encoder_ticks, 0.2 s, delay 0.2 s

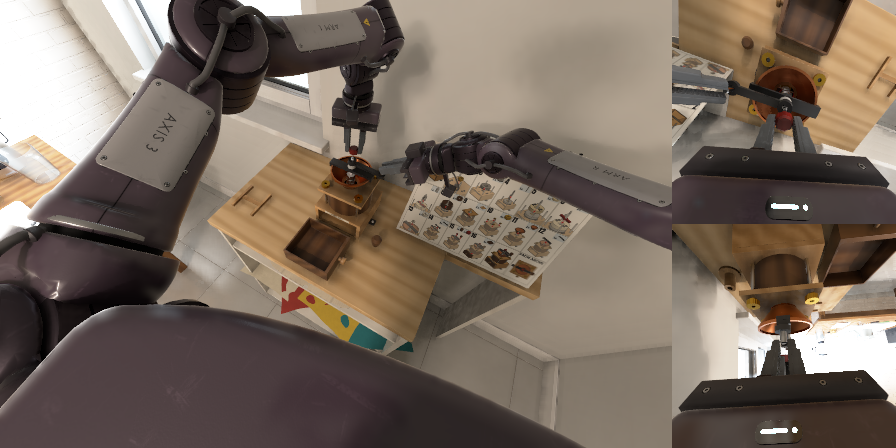R joints 89 26 -106 75 -21 26 75, 623 65 258, 15 81 -57, -98 18 0, 10. L joints 107 8 -128 46 -75 36 132, 651 163 277, 1 0 -100, -8 100 0, 25. Torso joints 864. Base. Head 20 56. Camera 125 24 713, 52 19 -83, 34 -94 0
3060,2342,841,2897,1808,2349,2896,10,3269,2136,595,2571,1189,2460,3550,25,864,0,0,2048,2275,2685

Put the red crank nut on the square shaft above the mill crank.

3060,2342,841,2897,1808,2349,2896,10,3274,2160,615,2615,1191,2433,3568,12,864,0,0,2048,2274,2685
